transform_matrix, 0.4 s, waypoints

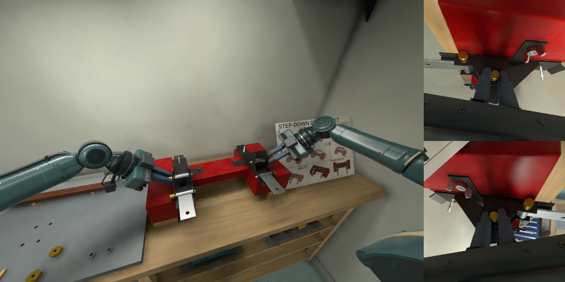R 486 -365 171, 24 70 -67, -93 -2 -36, 14. L 483 28 171, 13 -70 -70, 99 1 17, 14. Base. Head -15 31. Camera 116 -24 519, 83 -23 -52, -27 -96 0
right matrix: 0.261 -0.934 0.244 0.486 -0.712 -0.015 0.702 -0.365 -0.652 -0.357 -0.669 0.171; gripper: 0.014
left matrix: 0.108 0.986 0.128 0.483 0.715 0.013 -0.699 0.028 -0.691 0.167 -0.704 0.171; gripper: 0.014
base: 0.000 0.000 0.000
head: -0.269 0.541

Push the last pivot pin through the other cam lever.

right matrix: 0.269 -0.933 0.239 0.487 -0.704 -0.021 0.710 -0.361 -0.657 -0.359 -0.662 0.170; gripper: 0.026
left matrix: 0.106 0.986 0.127 0.483 0.709 0.014 -0.705 0.025 -0.697 0.165 -0.698 0.171; gripper: 0.026
